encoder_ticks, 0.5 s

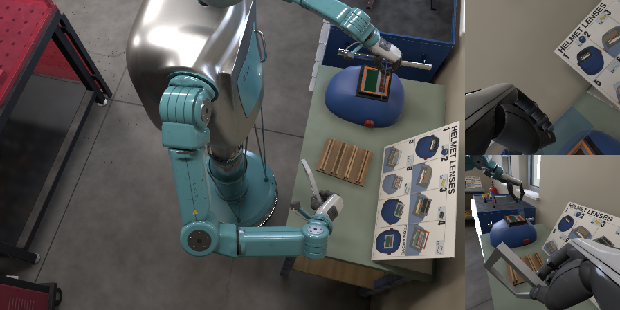R joints 12 48 -21 91 96 -67 -23, 368 -246 1083, -37 46 -81, 78 62 0, 0, tips 15 39 123, 22 52 125, 2 52 125. L joints 22 35 -34 104 14 -60 35, 516 226 1101, 21 0 -98, -97 9 -21, 0, tips 15 -40 124, 21 -53 125, 4 -52 125. Torso joints 565. Base. Camera 275 -651 2244, -15 38 -91, 97 24 -6
2186,2596,1813,3085,3144,1287,1782,0,15,39,123,22,52,125,2,52,125,2302,2443,1666,3233,2205,1360,2448,0,15,-40,124,21,-53,125,4,-52,125,565,0,0,2048

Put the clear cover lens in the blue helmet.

2186,2596,1813,3085,3144,1287,1782,0,18,74,103,19,31,114,4,41,119,2278,2480,1688,3181,2223,1461,2429,0,16,-51,120,20,-46,122,5,-47,122,565,0,0,2048
